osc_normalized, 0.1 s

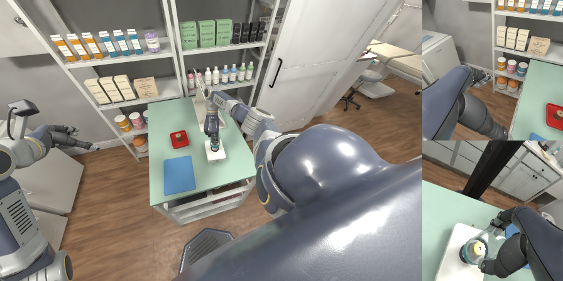R 484 -360 152, -2 -3 -100, -77 64 0, 49, tips 15 11 124, 24 76 126, 6 75 125, -10 43 56, -22 41 51. L 560 113 411, 24 -53 -81, -93 -35 -4, 96, tips 15 12 123, 21 -106 124, 4 -106 125, -13 -107 122, -28 -104 102. Base. Head -36 52. Camera 96 -46 760, 50 -37 -79, -59 -81 0

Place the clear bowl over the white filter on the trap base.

[0.000, 0.002, -0.066, 0.000, 0.000, 0.000, 0.29, 0.000, 0.000, 0.000, 0.000, 0.000, 0.000, 0.000, 0.000, 0.000, 0.000, 0.000, 0.000, 0.000, 0.000, 0.000, 0.000, 0.000, 0.000, 0.000, 0.000, 0.000, -1.00, 0.000, 0.000, 0.000, 0.000, 0.000, 0.000, 0.000, 0.000, 0.000, 0.000, 0.000, 0.000, 0.000, 0.000, 0.000, 0.000, 0.000, 0.000, 0.000, 0.000]
